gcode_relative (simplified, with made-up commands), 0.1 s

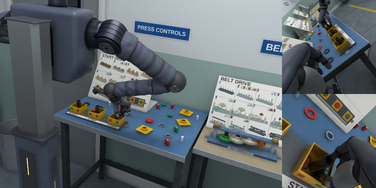R 316 -175 44, 3 -9 -100, 100 -7 3, 11, tips 14 29 124, 15 66 126, 6 44 67, -10 41 60, -22 41 55. L 398 359 171, -5 -26 -97, 16 95 -26, 19, tips 15 -23 125, 15 -70 125, 6 -43 74, -10 -41 66, -22 -39 59. Camera -843 -676 700, 88 30 -38, 36 -93 8

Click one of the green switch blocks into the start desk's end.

T1 G91 G1 X1.2 Y-0.2 Z0.6 A0.0 B0.0 C0.0 S0.0
T2 G91 G1 X0.0 Y0.0 Z0.0 A0.0 B0.0 C0.0 S19.2
